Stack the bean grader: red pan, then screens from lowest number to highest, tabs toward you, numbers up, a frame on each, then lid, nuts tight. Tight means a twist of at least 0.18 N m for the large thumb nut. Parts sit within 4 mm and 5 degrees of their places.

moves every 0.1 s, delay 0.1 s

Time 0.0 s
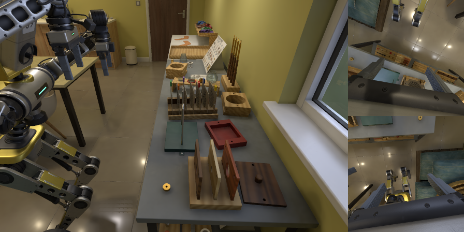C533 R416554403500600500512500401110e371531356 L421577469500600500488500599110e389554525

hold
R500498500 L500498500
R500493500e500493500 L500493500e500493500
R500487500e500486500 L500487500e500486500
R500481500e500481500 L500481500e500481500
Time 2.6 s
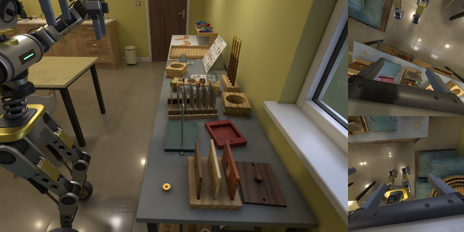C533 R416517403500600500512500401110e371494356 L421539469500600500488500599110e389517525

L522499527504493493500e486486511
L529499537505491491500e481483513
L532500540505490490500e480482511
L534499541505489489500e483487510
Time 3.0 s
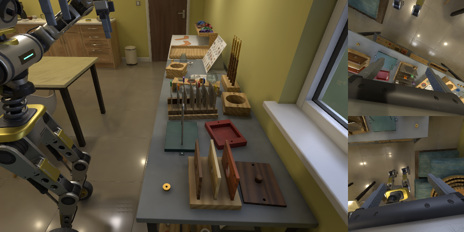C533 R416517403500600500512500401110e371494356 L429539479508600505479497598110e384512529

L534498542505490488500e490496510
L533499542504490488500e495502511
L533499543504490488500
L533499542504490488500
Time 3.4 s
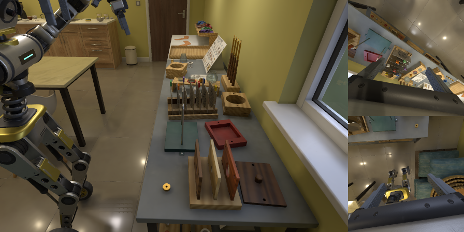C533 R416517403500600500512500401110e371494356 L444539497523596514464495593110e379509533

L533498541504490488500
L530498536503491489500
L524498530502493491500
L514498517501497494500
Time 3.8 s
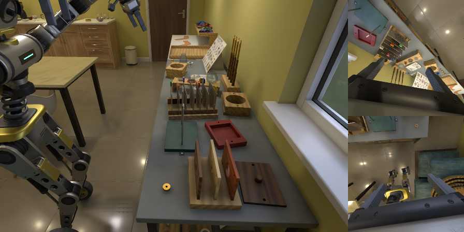C533 R416517403500600500512500401110e371494356 L458538514536590523450498586110e379512536

hold
hold
hold
hold
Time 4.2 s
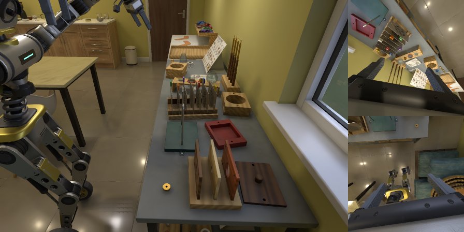C533 R416517403500600500512500401110e371494356 L461538518540588525447500585110e379512537

R500500499
R500499496500501499500
R500498492500503498500
R499497488500504498500
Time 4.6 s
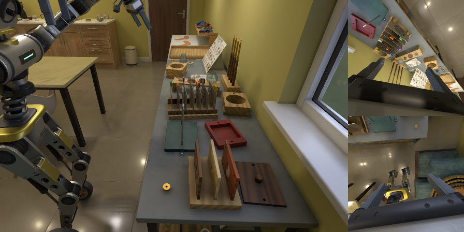C533 R416517402501600500511500401110e371494356 L461538518540588525447500585110e379512537

R499497484500506498500e489499493
R498497481499507497500e485499491
R497496477499508496500e483501488
R496496473500509496500e481503485
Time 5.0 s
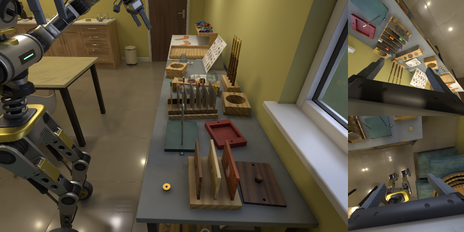C533 R415515395505600499502499400110e366494352 L461537518540588525447500585110e379512537

R495497469501510496500e479504484
R494498467501511495500e478506482
R493500465501512495500e477509481
R491502463502512496500e476511481
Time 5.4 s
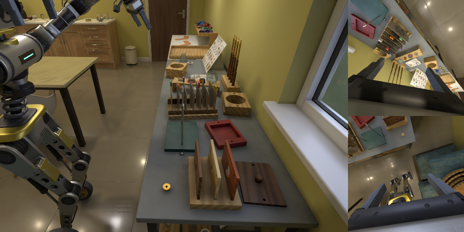C533 R412514381512599499486501401110e358496345 L461537518540588525447500585110e379512537

R490504462503512496500e475514480
R489507462504512496500e476517479
R489511463504512497500e477520479
R489514465505511497500e479523479
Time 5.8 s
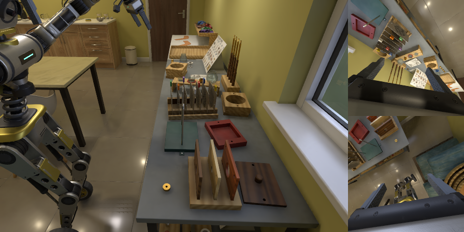C533 R408517365518598502468508406110e347502336 L461537518540588525447500585110e379512537

R490518467505510497500e480526479
R491521471506509498500e483529480
R492524475507507499500e487531482
R495527480507506500500e491533483
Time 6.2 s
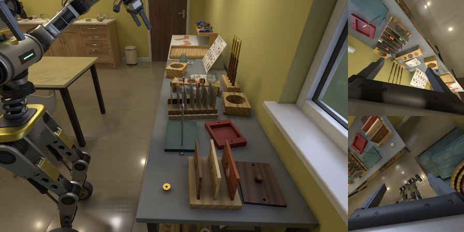C533 R403525351523597508455518412110e338514327 L461537518540588525447500585110e379512537

R498529486506504500500e496533485
R500529493505502499500e500534486
R503529499505500499500
R506528504505499500500
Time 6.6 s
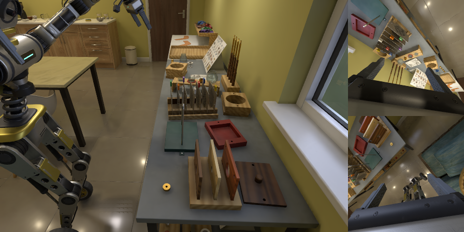C533 R402538346525596516452527417110e336529320 L461537518540588525448500585110e379512537

R509526509504497500500e514528493
R510523515503496499500e519529494
R511520520501494498500e522525496
R511517523500493498500e524520498
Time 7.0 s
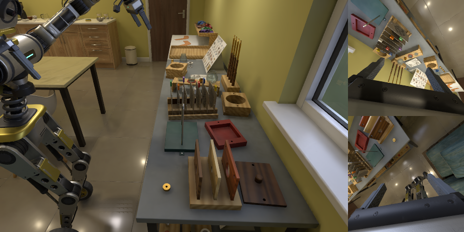C533 R407549351525594523456532416110e341542317 L461538518540588525447500585110e379512537

R512513525499492498500e526516500
R511510527498492497500e527511501
R510508529496492496500e527508504
R509505529495492495500e528505506
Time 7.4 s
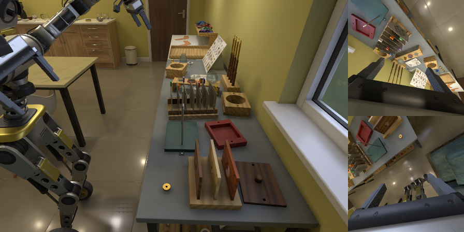C533 R412554362526594523468531411110e352549316 L461538518540588525447500585110e379513537

R508502528494492495500e525499506 Le500499500
R506501527494492495500e522495507
R505498527493491494500e522491508
R504498525492492494500e519489507
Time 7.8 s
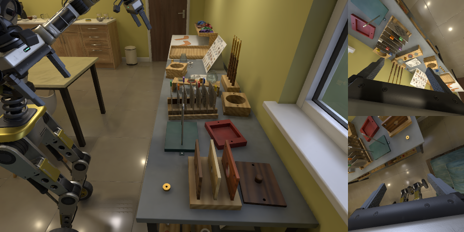C533 R415555374531593518481524405110e363550319 L461538518540588525447500585110e379512537

R502498521492494494500e518489508
R501498519493495494500e515488508
R501498516493495494500e512488507
R501497514493495495500e511487507
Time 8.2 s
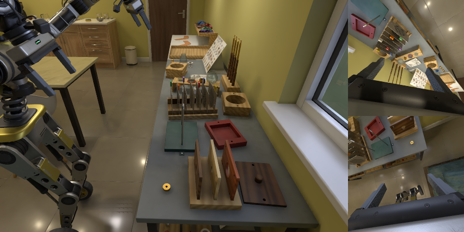C533 R416554383538592510491514401110e372544322 L461538518540588525447500585110e379512537

R500497512494496495500e509488507
R500498510495497495500e506489506
R500498508495498496500e505489505
R499498506496498497500e504492504
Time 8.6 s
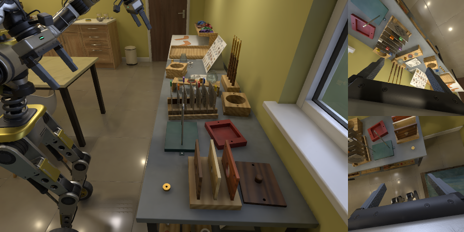C533 R416553388544590504498505400110e376539325 L461538518540588525447500585110e379512537

R499499505497498498500e503494503
R500499503497499498500e503495503
hold
R500500501
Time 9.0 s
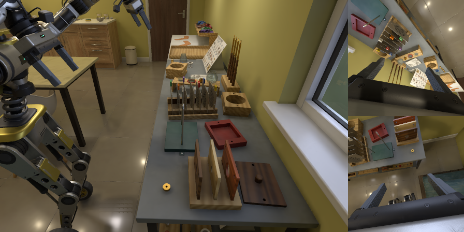C533 R416553390547588500500500400110e377536327 L461537518540588525447500585110e379512537

hold
hold
R500500500500500500460 L496512492494502500465
R500500500500500500460 L492524485488504500500
R500500500500500500460 L490529483485506500500
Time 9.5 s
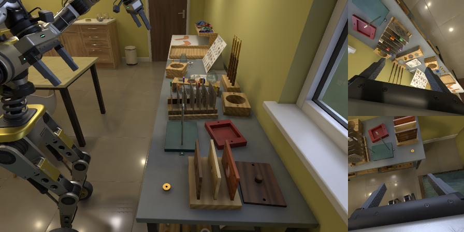C533 R416553390547588500500500400101e378536327 L461539517540589521448503586089e379513539

R500500500500500500466 L490529482484507499500
L490529480484507500500
L490529480484506500500
L490529480484506500500
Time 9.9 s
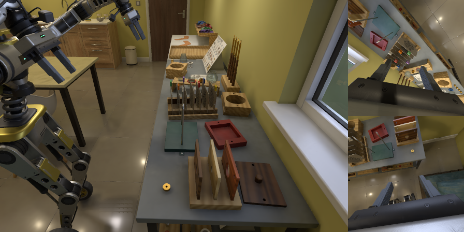C533 R416553390547588500500500400070e377536327 L456552509541591497457523587075e376522549

L489529481484507500500e490520518
L489528481484507500500
L489527482485506500500
L491523485487505500500
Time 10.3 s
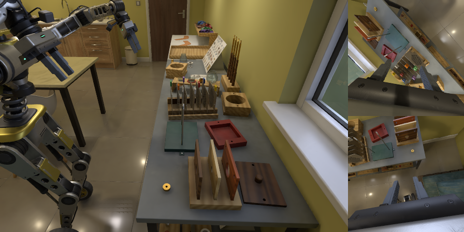C533 R416553390547588500500500400038e377536327 L452565501540587472465543583075e372531557

L493518488490504500500
L496510493494503500500
hold
hold
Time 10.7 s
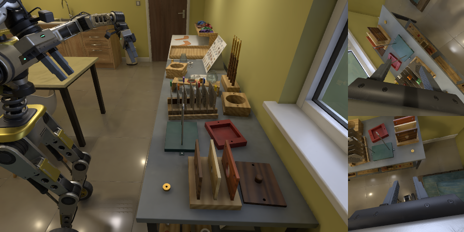C533 R416553390547588500500500400038e377536327 L448572495537582456470555578075e370538561

L500500500
hold
B502500503
B506500509
B511500516
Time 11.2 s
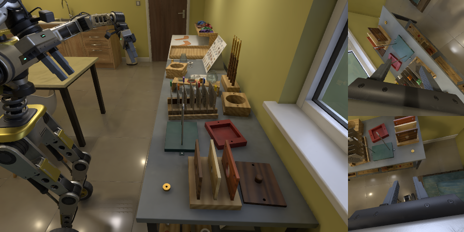C533 R417553391547588500500500400038e378536327 L448572496538582456469555577075e370538561

B515500523
R501500501 L500500501 B519501529
B523501536
B528501542
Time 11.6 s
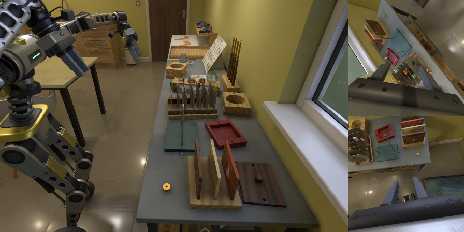C533 R427553399547588504508500400038e392536332 L451572507541582459464555575075e368538565

B531501547
B534502552
R500500501 B538502558
B541502563
